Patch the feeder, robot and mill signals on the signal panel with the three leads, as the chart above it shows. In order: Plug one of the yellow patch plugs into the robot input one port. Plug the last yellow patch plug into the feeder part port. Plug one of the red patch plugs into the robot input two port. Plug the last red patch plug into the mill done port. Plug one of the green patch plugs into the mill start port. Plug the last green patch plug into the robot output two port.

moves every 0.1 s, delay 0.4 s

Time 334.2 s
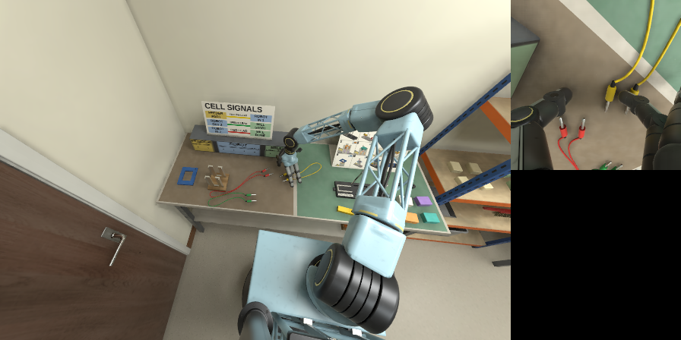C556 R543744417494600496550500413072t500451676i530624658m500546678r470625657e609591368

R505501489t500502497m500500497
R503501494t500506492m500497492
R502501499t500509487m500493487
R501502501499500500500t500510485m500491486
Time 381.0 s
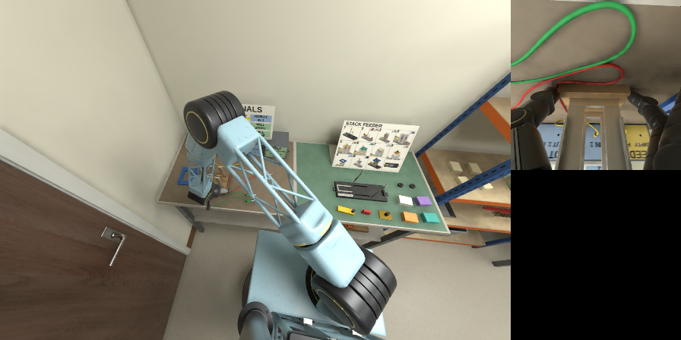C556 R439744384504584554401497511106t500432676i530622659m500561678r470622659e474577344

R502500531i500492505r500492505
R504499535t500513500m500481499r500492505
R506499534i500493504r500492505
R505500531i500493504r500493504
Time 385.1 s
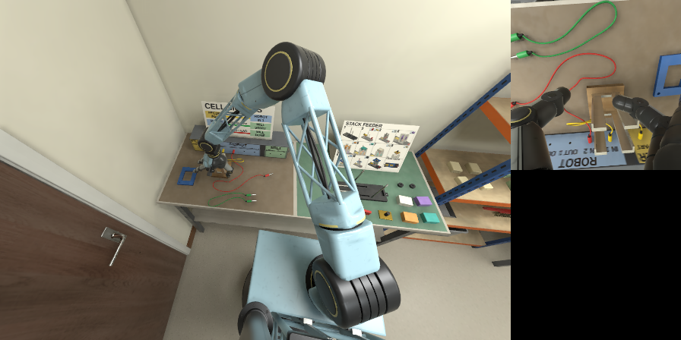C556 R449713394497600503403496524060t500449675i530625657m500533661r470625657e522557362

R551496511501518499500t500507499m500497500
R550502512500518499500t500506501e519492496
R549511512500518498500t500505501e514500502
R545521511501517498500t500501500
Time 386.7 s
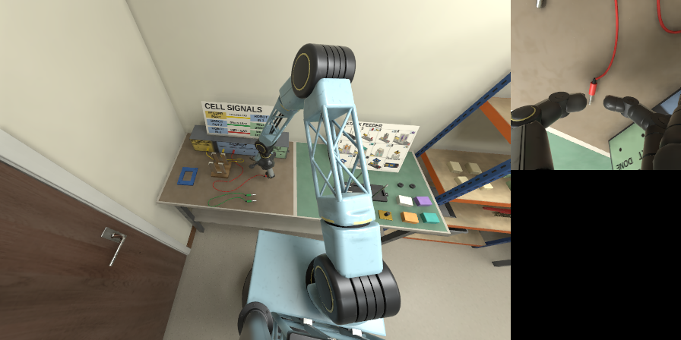C556 R514736409504600506451497587022t500475658i530625657m500521660r470620661e537561367

Rr500502498
R501501500
R500507500
R500514500
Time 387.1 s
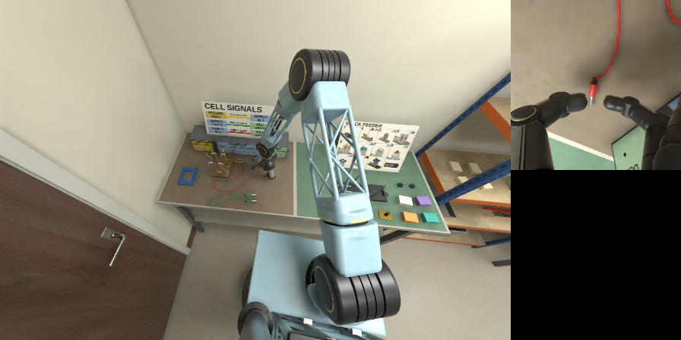C556 R515739410504600506452496588022t500476658i530625657m500521660r470623658e537563369

R499519499500501499500
R500520499
R500517498
R500513499t500502500m500499500r500502498
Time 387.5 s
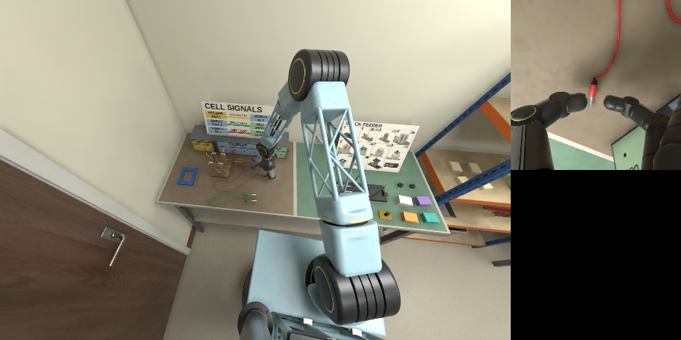C556 R515740410504600506452496588022t500476658i530625657m500521660r470623659e536564369

R500509499500499500500t500505500m500495500
R500506499t500505500
Rm500495500
R500505501m500496501
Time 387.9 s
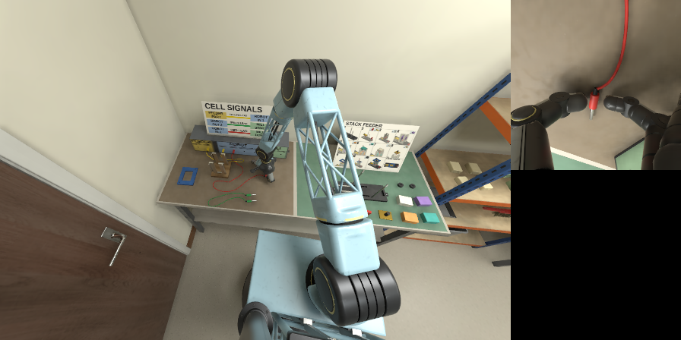C556 R515748409505600506453497588022t500476658i530625657m500521660r470623659e532570371

R500505501501501500500t500502501m500496501
R500504501501502501500t500502501m500496501
Rt500501500m500497499r500502498
R500503501500499500500t500507496i500496504m500486492r500499500e503503502
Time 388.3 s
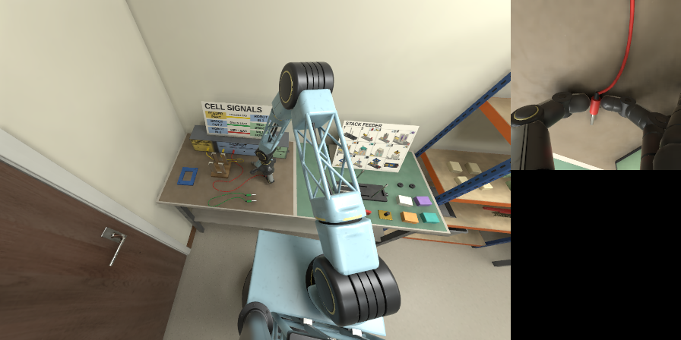C556 R514750409505600506452497588013t500480657i530625657m500517659r470622659e531572372

R501501501t500514492i500493506m500477484r500496503
R501497501t500516491i500493506m500475482r500494505
R500490500t500517492i500492506m500474483r500495504
R500484499i500492506r500495503
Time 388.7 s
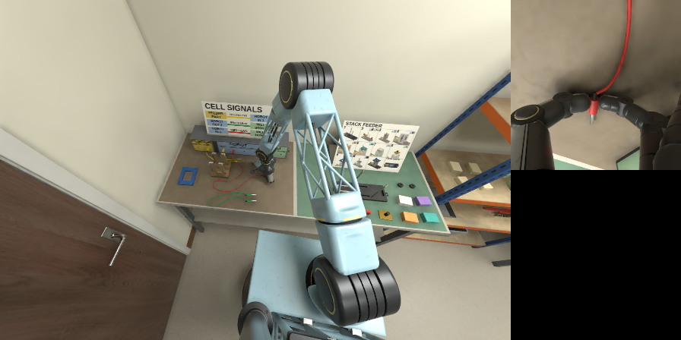C556 R514750409504600506454497589010t500481657i530625657m500514660r470622660e531572372

R499480500i500492506r500496503
R498479501t500516491i500492505m500473481r500497502
R498481501i500492505r500495503
R500486500i500494504r500497502
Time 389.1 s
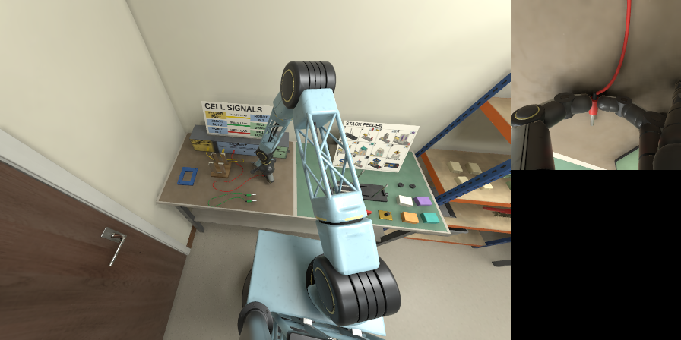C556 R515748409505600506453497588005t500483656i530617663m500512658r470614666e533571371

R501492500i500493504r500497502
hold
Ri500498501
Ri500498501
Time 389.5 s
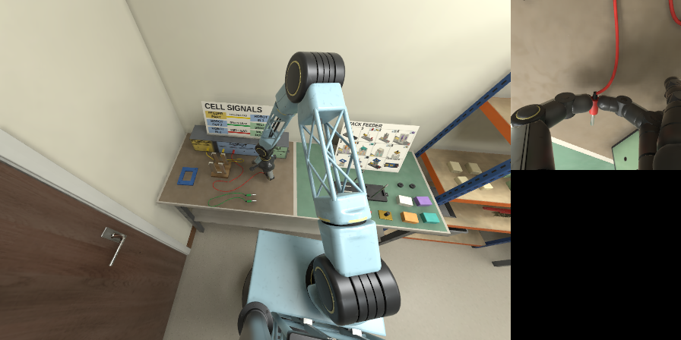C556 R514740409505600507452497588005t500483656i530607671m500512659r470608670e535564369

R501499500
R507497503500492501500
R514494507501483501500
R523494511502474501500
R526494513502469502500
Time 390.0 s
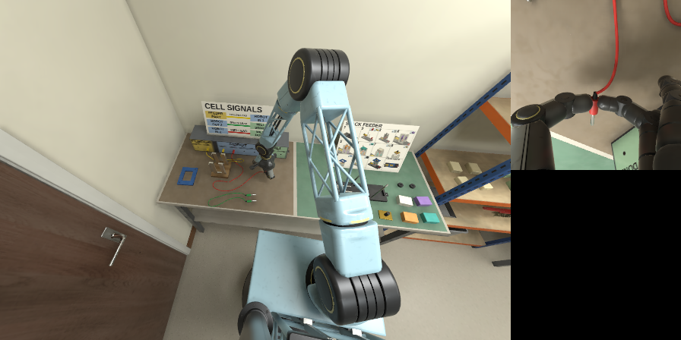C556 R514738409505600506453497588005t500483656i530601674m500512659r470605672e536563368

R527497514501467502500
R527498514501467502500
R526501513501468502500
R524503513501469503500e570522500
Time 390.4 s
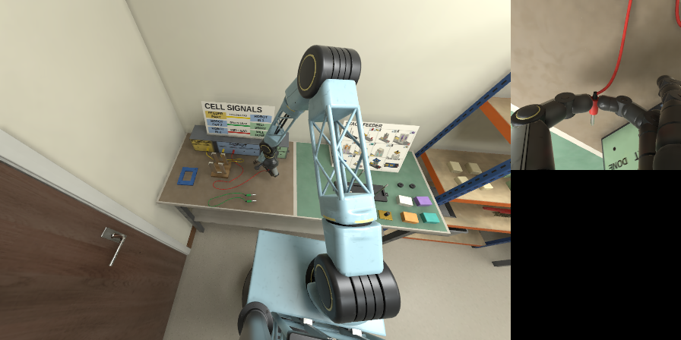C556 R519737412502600508435495576005t500483656i530599675m500512659r470605672e544561369

R523506514500472503500
R521508516500477502500
R514510517500484502500
R506509518
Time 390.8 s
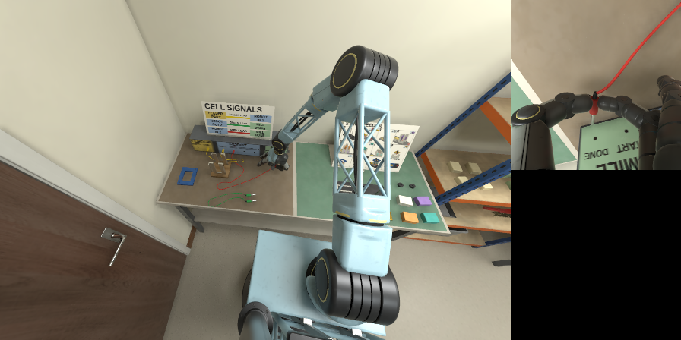C556 R530736417496599509407493537005t500483656i530599675m500512659r470605672e569565370

R503507514
R500502507501500500500
hold
hold
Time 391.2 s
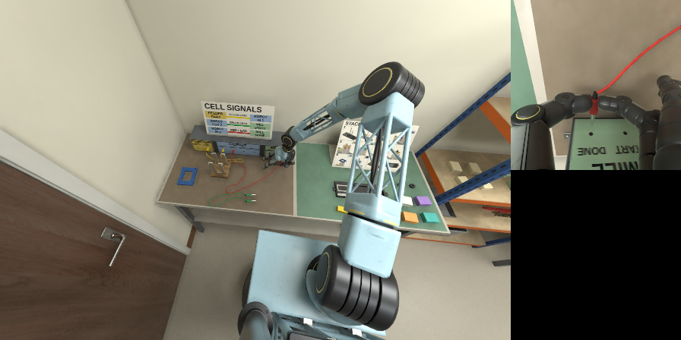C556 R538739424490599507401490504005t500483656i530599675m500512659r470605672e591576370

hold
R500500505
R500500509
R501500509499499500500
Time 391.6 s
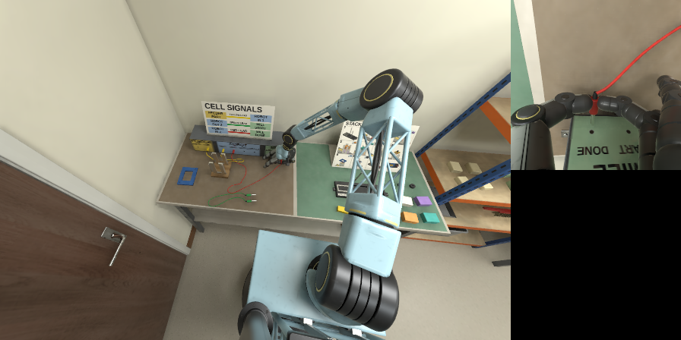C556 R538740427489599507401489502005t500483656i530599675m500512659r470605672e593580371

R501500507
R501499506500500500500
R500499507
R500500508
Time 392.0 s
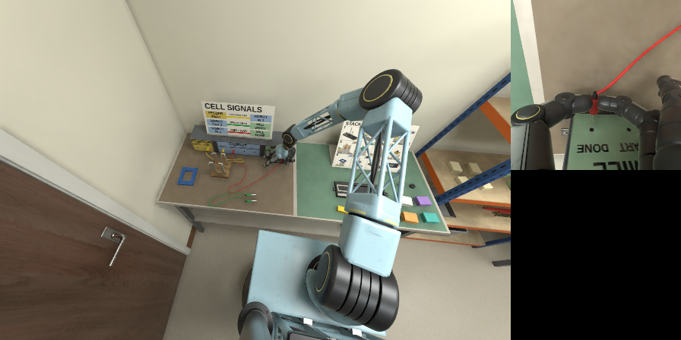C556 R538740429490599507401489502005t500483656i530599675m500512659r470605672e593580371

R501500510500499500500
R501500510
R500500509
R501500508
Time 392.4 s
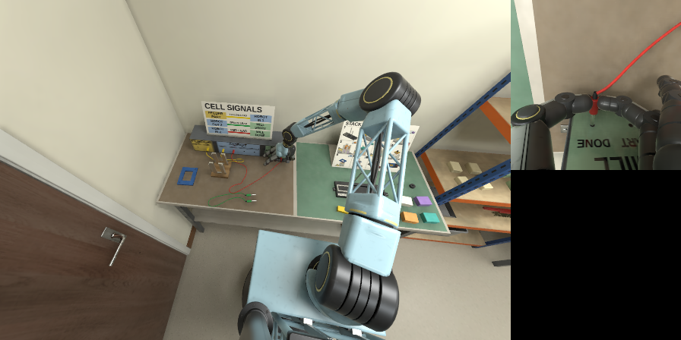C556 R539740432489599506401489502005t500483656i530599675m500512659r470605672e594583372

R501500505
hold
hold
R501500502500499500500t500512493i500499500m500478486r500501499
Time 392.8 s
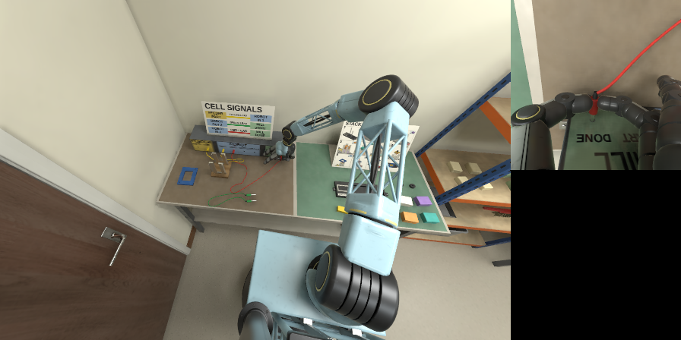C556 R539740436489599506401489501005t500483656i530599675m500512659r470605672e594585372

Rt500504498m500492496r500501500
Rt500499500i500501500m500499500
Ri500501500m500500499
Rt500499500m500500499r500499501
Rt500499500
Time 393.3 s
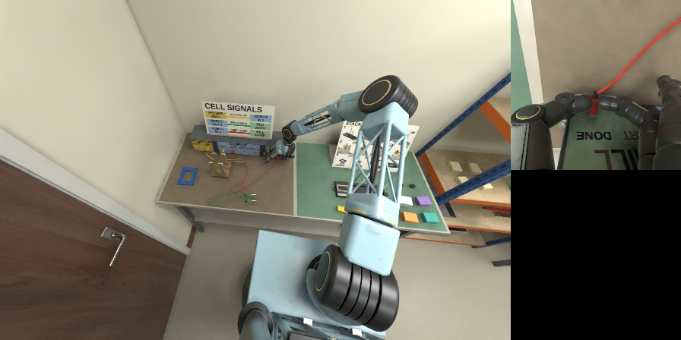C556 R539740436489599506401489501005t500483656i530599675m500512659r470605672e595585372

Rt500497500m500501500
Rt500494501i500508495m500506500r500502499
Rt500494501i500514491m500507500r500512491
Rt500497501i500519487r500518486
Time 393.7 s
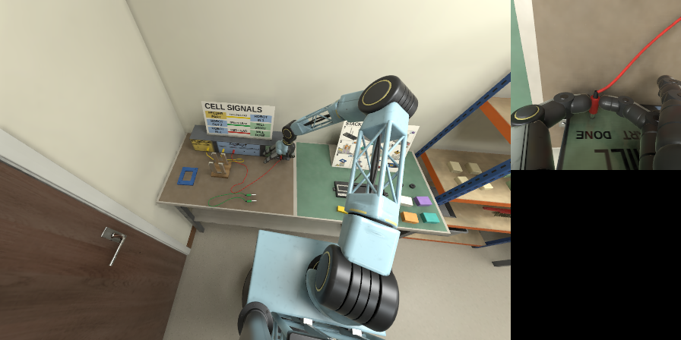C556 R539740436489599506401489500009t500482656i530600675m500514660r470606671e595585372

R500500500t500500501i500515489m500502500r500518485
R499500497500500500500i500511491r500514487
R498500494501499500500t500503501i500507494m500499501
R498500490501497500500t500501500m500499500r500505496
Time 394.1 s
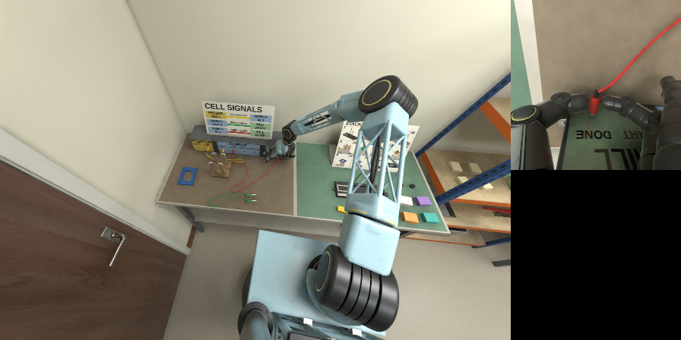C556 R539740436489599507401489500018t500477657i530606671m500519660r470608670e595585372

R498501489501496500500t500504499i500499501m500494498r500502498e501496498
R499501491t500501500i500501499m500499500r500502498e501498499
R499501495t500504500m500496500e500498499
Rm500496501e499499500
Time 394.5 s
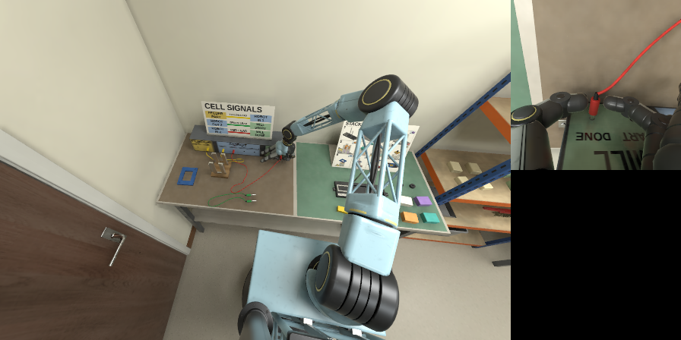C556 R539740435489599507401489499020t500477658i530623659m500521660r470622660e594584372

Rt500504500
Rt500502499i500499501m500496498r500499500
Rt500507496i500494505m500488493r500494505
Rt500513492i500493506m500479487r500493506
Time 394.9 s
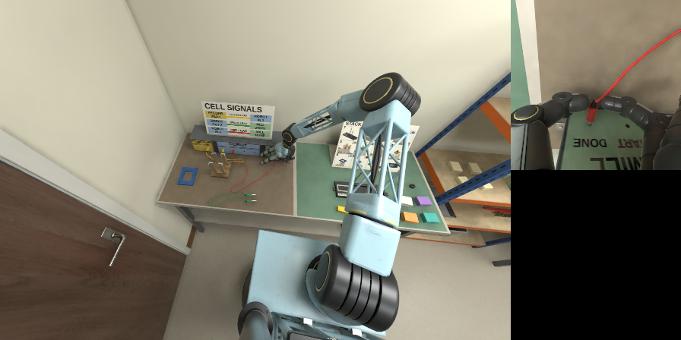C556 R538740432489599508401489495015t500480658i530624657m500518660r470624657e594583371

Rt500511494i500492506m500483490r500492506
Rt500507497i500492506m500490495r500492506
R500499501t500507497i500492506m500490495r500492506
R501499504t500508497i500492505m500489495r500492505
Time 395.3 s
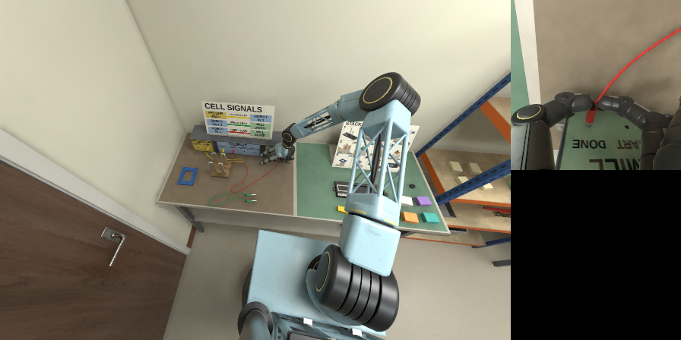C556 R538741432489599508401489495007t500483657i530623658m500513659r470622659e594583371

R501500507t500509496i500492505m500487493r500492505
R501500510t500511495i500492505m500484491r500492505
R501499512t500512493i500492505m500481488r500492505
R502498513t500514492i500492504m500478486r500492504
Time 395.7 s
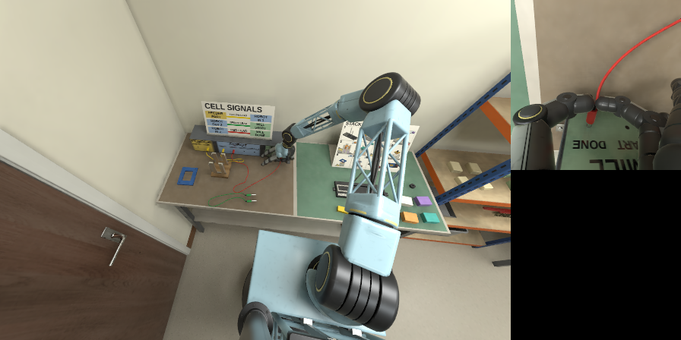C556 R538741432489599508401489495000t500486656i530613666m500509658r470612666e594583372

R502499513t500515491i500493504m500476484
R502499512t500517490i500494503m500474482r500496502
R501499512r500497501
R501499512501499500500
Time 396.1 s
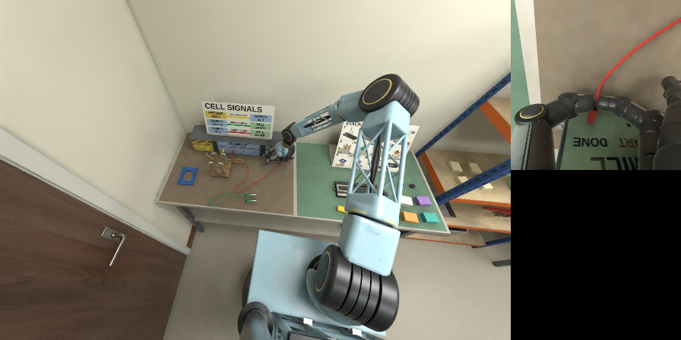C556 R538741434489599508401489495000t500487656i530603672m500510658r470602673e594584372

hold
hold
R500499507t500514491i500502499m500476484r500503499
R500499504t500504496i500514492m500489493r500514493
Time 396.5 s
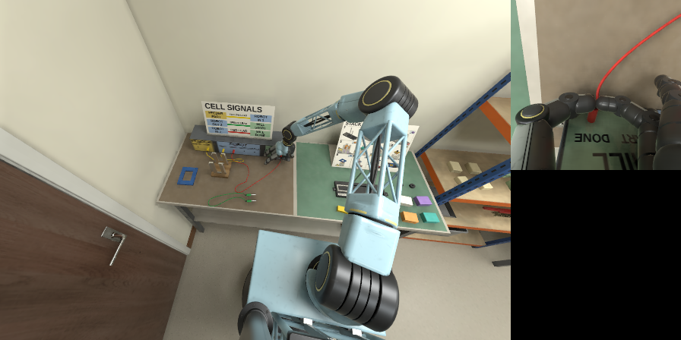C556 R539741436489599507401489496000t500488656i530595676m500510658r470596676e595585373

R500499503t500492501i500524486m500506500r500519489
R500499502t500488503i500521486m500512502r500521487
Rt500488503i500515489m500513502r500518487
R501498498t500490502i500505496r500511491
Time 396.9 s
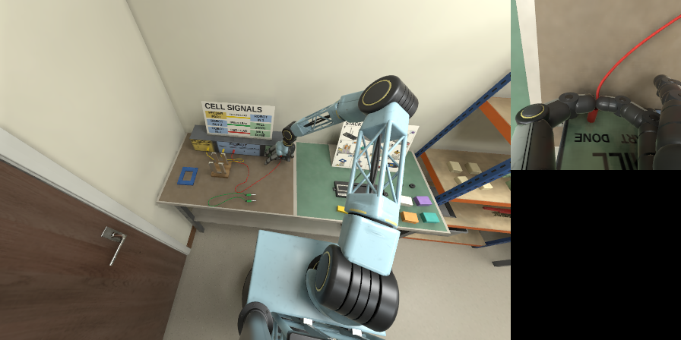C556 R539741436489599508401489495000t500488656i530595676m500510658r470595676e594585373

R500489492t500497500i500508493m500503501e503489495
R498480486500502500500t500501499i500504496m500499500e501479492
R490479481500507500500t500499499m500502500r500504496e488472493
R481485477499513499500t500495500m500506500e473470497
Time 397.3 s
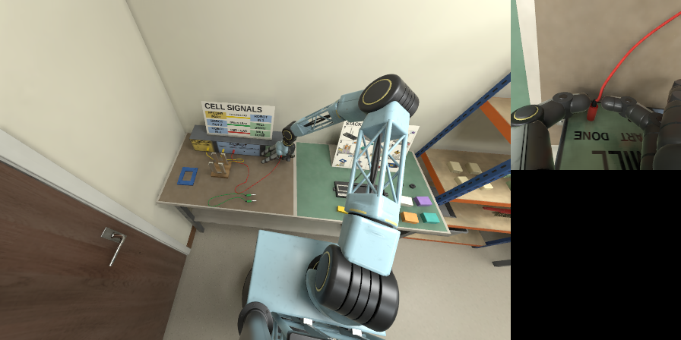C556 R539740436489599508401489495018t500478658i530618663m500520660r470620661e594584372

R473493474499519499500t500491501m500509500
R470498471499522499500t500489501m500510501
R470500470499522499500t500488506m500511506
R470499471499522499500t500488511m500511511
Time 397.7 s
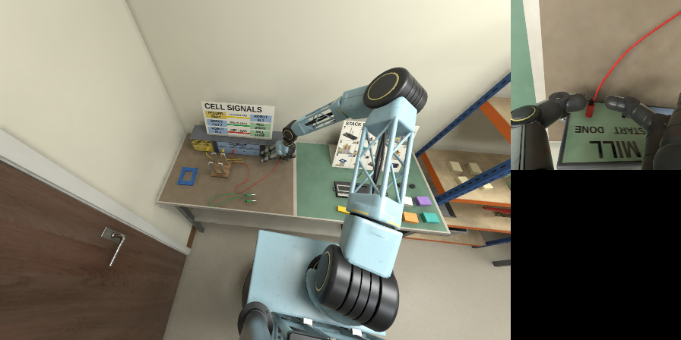C556 R537734431489599509401489499024t500475658i530624658m500523660r470622660e593577370

R471499472499521499500t500489514m500507512e441481495
R471499472499521499500t500492512m500508511e444485493
R472500472499521499500e444487491
R471500473499521499500e442488489
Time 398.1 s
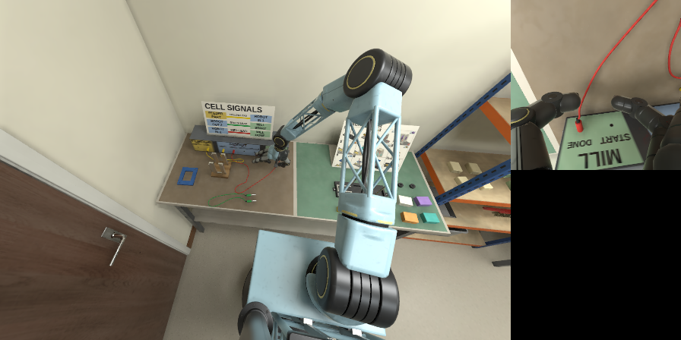C556 R526733419493599511404490528047t500464660i530624657m500534662r470622660e572565369

R469500473500521499500e441490487
R468500472499522499500e443492485
R467501470499523499500t500500499e443494482
R466501469499525500500
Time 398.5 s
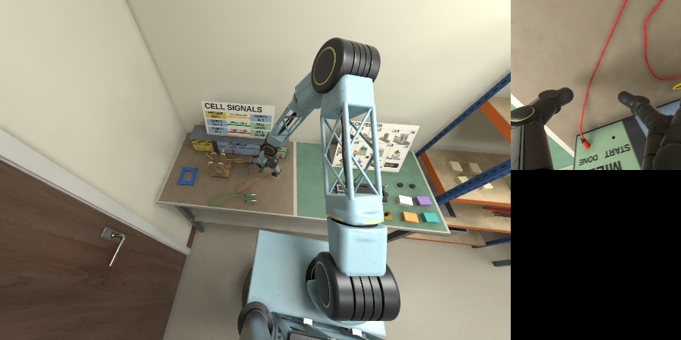C556 R514732408497599511418491556071t500452675i530624657m500546677r470622659e547558366

R466503467499525500500
R469506467499524499500
R474508471499521499500
R480507479499516500500
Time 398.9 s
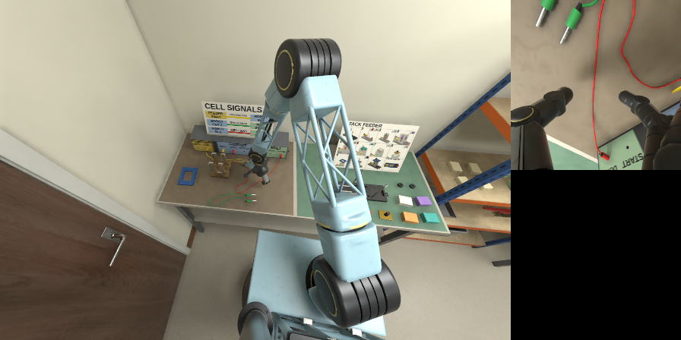C556 R501733396501599510440492580072t500452676i530624657m500547678r470622659e524554360

R488503488500509500500
R495501495500504500500
hold
hold
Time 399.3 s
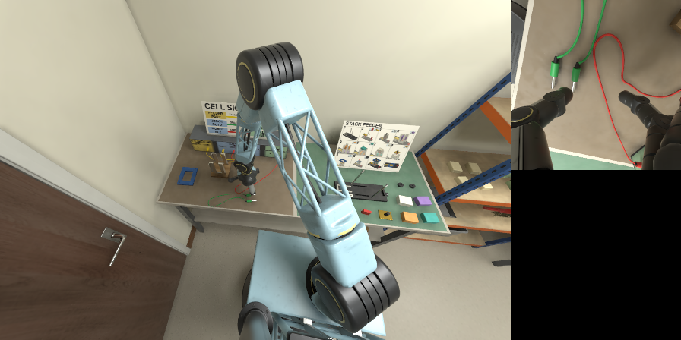C556 R488735383505600508471494596072t500452675i530624657m500547678r470622659e504555352

hold
R504506503500504500500
R506513505500508500500
R506518505500508500500
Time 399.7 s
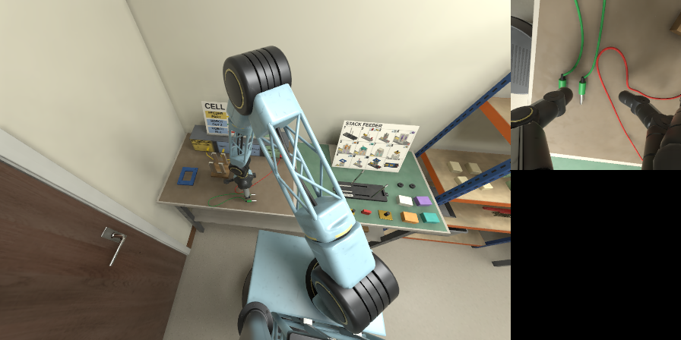C556 R485736380506600508480494598072t500452675i530624657m500547678r470622659e499555350

R504517503500505500500
R503512496
R503507488
R503502484
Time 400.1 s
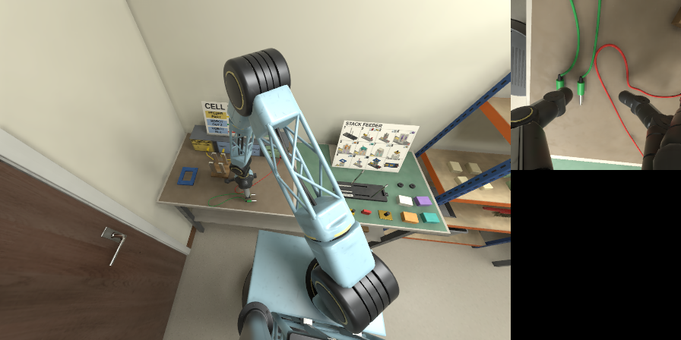C556 R486738381506600507485494599072t500452675i530624657m500547678r470622659e499558351

R502500483
R502500484
R501499487t500501497m500498497r500503497
R500499492t500505492m500494492
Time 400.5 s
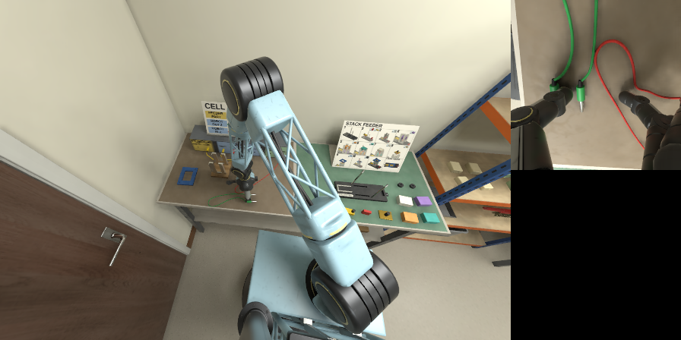C556 R487744380507600507490494599072t500452675i530624657m500547678r470622659e495562352

R499500498499500500500t500508488m500492488
R499503503t500510485m500491486
R499506504t500510489m500491490
R499508503499500500500m500490495
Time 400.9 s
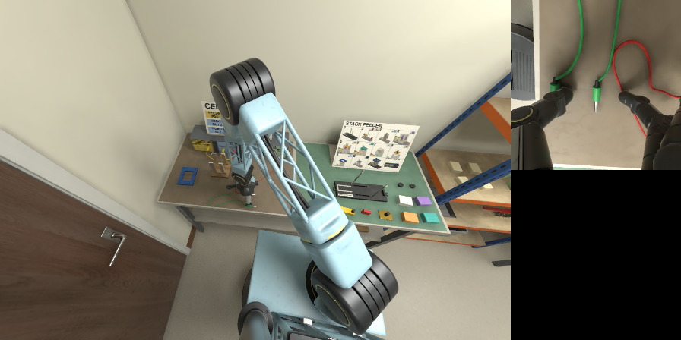C556 R488744373506600507490494599070t500452675i530624657m500546677r470622660e491561348

R498509504498500500500t500504498m500490499
R500509504t500503500m500495500
R500508503t500503501m500495500
R499505500t500505502m500496500
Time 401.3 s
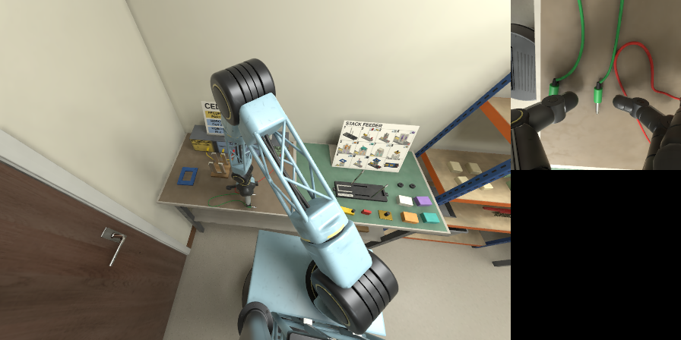C556 R487745374506600506490495599046t500464660i530624657m500534661r470621660e491562350

R499503500t500505501m500495500
R500502500t500504501m500495500
R500502500t500504500m500495500
Rm500495500
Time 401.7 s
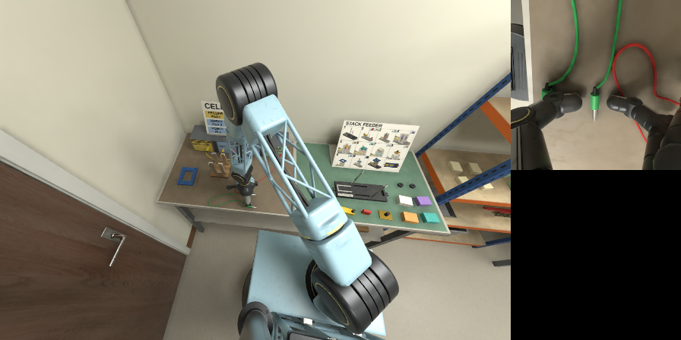C556 R487749375507600504490497599033t500469657i530624657m500525660r470621660e493566353

R501503501t500504500m500495500
R501503501t500504501m500495500
Rt500504501m500495500
R500503501500501500500t500504501m500495500
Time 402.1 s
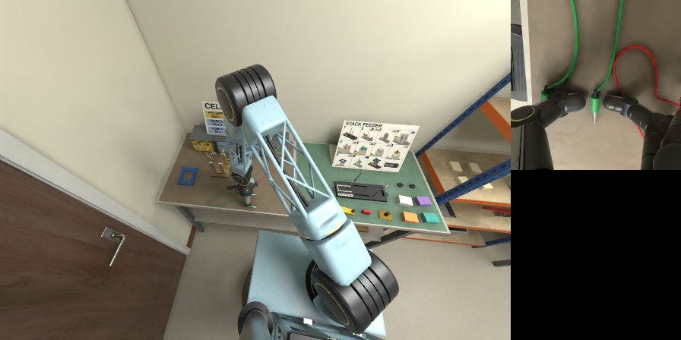C556 R487749375507600504490497599022t500474658i530624657m500519660r470621660e492567354

R500502501t500504501m500495500
Rt500502499i500499501m500495497r500503497
R500502501t500509495i500495505m500485490r500500499
R500499501t500515491i500493506m500475482r500496503
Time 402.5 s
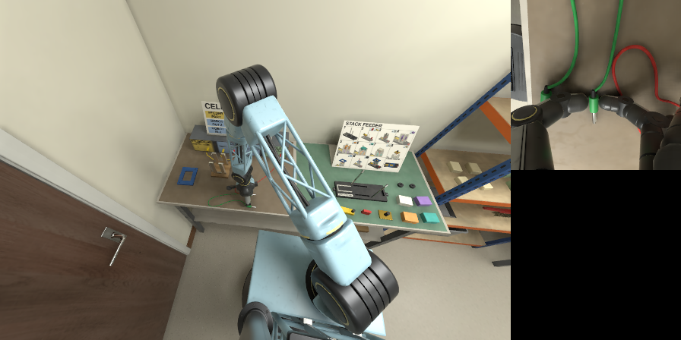C556 R487749375506600504490497599012t500478657i530624657m500513660r470621660e493567354

R500495501t500517490i500493506m500474481r500494505
R501489499t500518490i500492506m500473481r500495504
R501484499i500492506r500496503
R501479500i500492506r500496502
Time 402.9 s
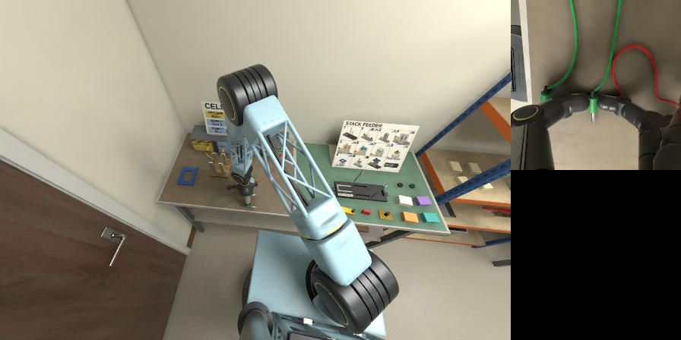C556 R487750375506600504490497600007t500480657i530623658m500511659r470620661e493567354

R501478500500499500500i500492505r500497502
R500482501i500493504r500498501
R500487500r500495503
R500493500i500494503
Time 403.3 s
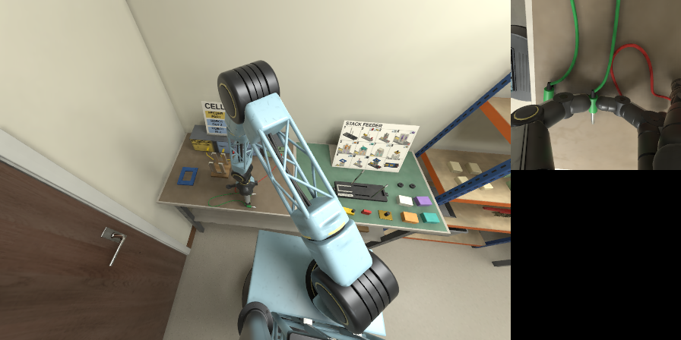C556 R487746375506600504491497599005t500481657i530614666m500510659r470612668e495563353

Ri500494503r500496502
Ri500494503r500496502
Ri500495502r500497502
R501499502500499500500i500496502r500496502
